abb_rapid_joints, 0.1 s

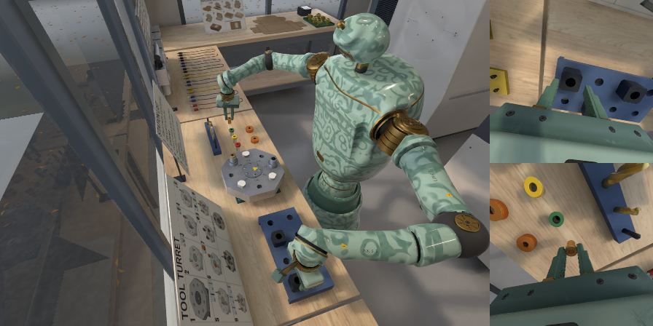R joints 68 68 -62 103 113 -109 -3, 473 -398 875, 2 -1 -100, 94 -35 2, 22. L joints 109 73 -107 96 121 -96 52, 478 446 903, 0 0 -100, -1 -100 0, 48. Torso joints 270. Base. Camera 674 628 1621, -18 -66 -73, -96 29 -3
T_ROB_R: MoveAbsJ [68.3,68.5,-61.8,102.9,113.0,-109.4,-2.8], vmax, fine, tool0;
T_ROB_R: g_MoveTo 21.8;
T_ROB_L: MoveAbsJ [108.8,72.6,-107.2,96.4,120.6,-96.4,52.2], vmax, fine, tool0;
T_ROB_L: g_MoveTo 47.7;
Set_torso [269.9];
Set_base [0.0,0.0,0.0];

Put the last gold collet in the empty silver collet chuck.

T_ROB_R: MoveAbsJ [73.6,66.0,-64.0,110.2,118.5,-116.1,10.3], vmax, fine, tool0;
T_ROB_R: g_MoveTo 0.3;
T_ROB_L: MoveAbsJ [108.8,72.6,-107.2,96.3,120.6,-96.4,52.1], vmax, fine, tool0;
Set_base [0.0,0.1,0.0];
